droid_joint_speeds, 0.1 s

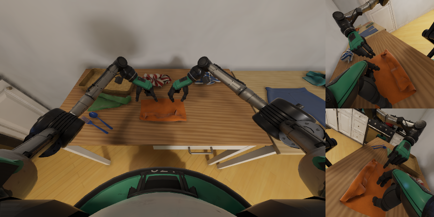R joints 56 28 -56 67 95 -80 -60, 493 -85 903, -21 4 -98, 1 100 4, 36, tips 15 21 124, 23 73 125, 6 73 125, -10 40 66, -22 39 60. L joints 48 21 -38 67 80 -89 -61, 493 87 902, -21 -3 -98, 0 100 -3, 69, tips 15 12 123, 19 -100 126, 6 -44 75, -10 -40 66, -21 -39 59. Torso joints 330. Base. Head 0 52. Camera 95 0 1376, 58 0 -82, 0 -100 0

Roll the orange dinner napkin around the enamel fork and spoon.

[0.00, 0.00, 0.00, 0.00, 0.00, 0.00, 0.00, 0.62, 0.000, 0.000, 0.000, 0.000, 0.000, 0.000, 0.000, 0.000, 0.000, 0.000, 0.000, 0.000, 0.000, 0.000, 0.000, 0.00, 0.00, 0.00, 0.00, 0.00, 0.00, 0.00, 0.31, 0.000, 0.000, 0.000, 0.005, 0.031, 0.010, 0.000, 0.000, 0.000, 0.000, 0.000, 0.000, 0.000, 0.000, 0.000, 0.000, 0.000, 0.000, 0.00, 0.00, 0.00]
